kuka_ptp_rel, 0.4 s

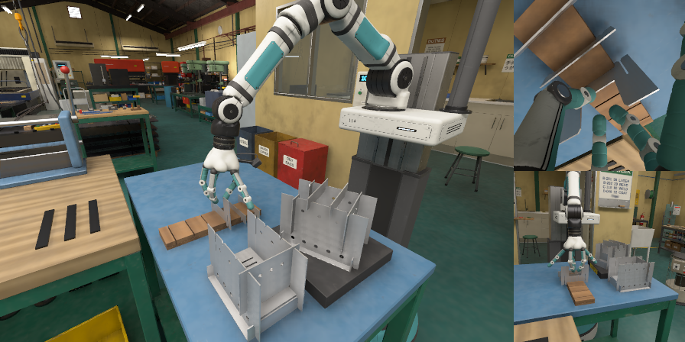R joints 14 50 88 3 33 -13, 680 -141 89, 15 -1 -99, 99 -6 15, 25, tips 0 -21 147, 113 -36 129, 12 17 147, -12 17 147, -113 -37 129. Torso joints 799. Base. Camera 979 422 427, -57 -73 -38, -79 62 0

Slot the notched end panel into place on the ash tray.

PTP_REL {A1 -0.15, A2 4.06, A3 -1.15, A4 -0.46, A5 -3.32, A6 0.34}
GRIP(9.7)
SET_thumb({thumb_x 0.0, thumb_y 6.6, thumb_z 0.1})
SET_middle({middle_x -4.1, middle_y -6.3, middle_z -0.7})
SET_ring({ring_x 4.7, ring_y -6.3, ring_z -0.7})
